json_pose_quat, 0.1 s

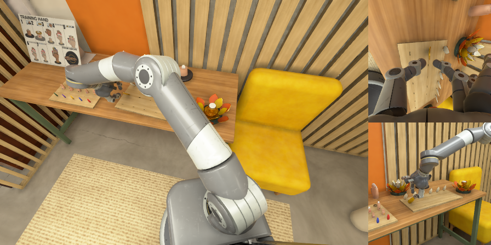R 725 388 106, 50 -26 -83, 74 -37 56, 15, tips 0 -21 176, 30 124 157, 0 18 178, -30 118 163. Base. Head -10 56. Camera 10 144 771, 55 -10 -83, -17 -98 0
{"arm": {"position": [0.725, 0.388, 0.106], "rotation": [0.252, 0.814, 0.500, 0.154], "gripper": 0.015, "thumb": [0.000, -0.021, 0.176], "index": [0.030, 0.124, 0.157], "middle": [0.000, 0.018, 0.178], "ring": [-0.030, 0.118, 0.163]}, "base": [0.000, 0.000, 0.000], "head": [-0.175, 0.976]}

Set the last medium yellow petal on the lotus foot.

{"arm": {"rotation": [0.252, 0.814, 0.500, 0.155], "gripper": 0.016, "ring": [-0.030, 0.121, 0.160]}, "head": [-0.177, 0.976]}
